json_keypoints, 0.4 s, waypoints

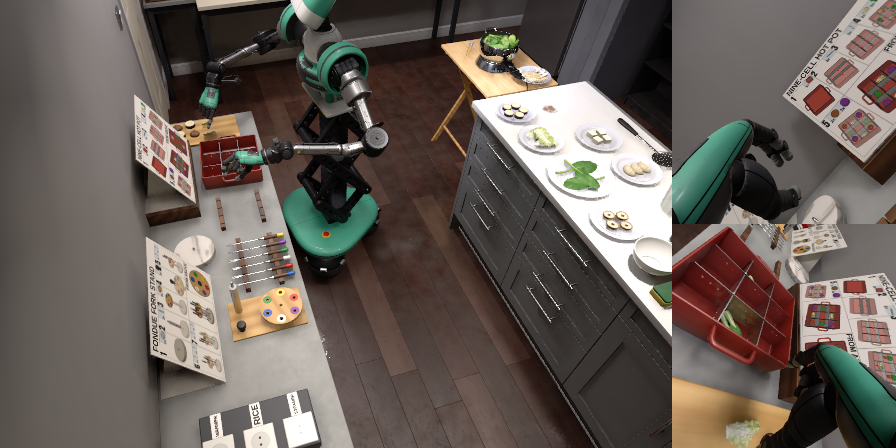R 494 -179 124, 25 -7 -97, 44 89 5, 71, tips 15 -12 123, 15 105 124, 6 43 74, -10 40 66, -21 39 59. L 541 348 234, 67 0 -74, -70 34 -63, 31, tips 15 -24 124, 23 -70 125, 6 -70 125, -10 -40 66, -22 -38 59. Base. Camera 768 1719 1435, -29 -61 -74, -90 43 0
{"right": {"points": [464.1, -170.4, 240.0, 473.9, -219.8, 122.0, 514.3, -138.7, 126.3], "thumb": [15.2, -11.6, 123.0], "index": [15.3, 104.8, 124.0], "middle": [6.3, 43.3, 74.1], "ring": [-9.5, 40.2, 66.3], "little": [-21.4, 39.2, 59.4]}, "left": {"points": [460.7, 347.3, 322.8, 523.2, 356.5, 217.6, 558.8, 339.1, 249.6], "thumb": [15.0, -24.0, 124.3], "index": [23.4, -69.8, 125.2], "middle": [6.4, -70.0, 125.3], "ring": [-9.8, -40.4, 66.2], "little": [-21.5, -38.5, 59.0]}, "base": [0.0, 0.0, 0.000]}

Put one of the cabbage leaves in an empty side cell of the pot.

{"right": {"points": [459.3, -176.1, 231.6, 478.4, -224.1, 115.5, 512.0, -148.0, 119.5], "thumb": [15.0, -5.0, 124.7], "index": [15.2, 99.4, 125.8], "middle": [6.3, 43.7, 73.6], "ring": [-9.5, 40.3, 66.4], "little": [-21.3, 39.2, 59.5]}, "left": {"points": [460.6, 347.3, 322.8, 523.1, 356.6, 217.6, 558.9, 339.1, 249.7], "thumb": [15.0, -24.2, 124.3], "index": [23.4, -69.6, 125.2], "middle": [6.4, -69.3, 125.2], "ring": [-9.8, -40.5, 65.7], "little": [-21.3, -38.5, 59.1]}}
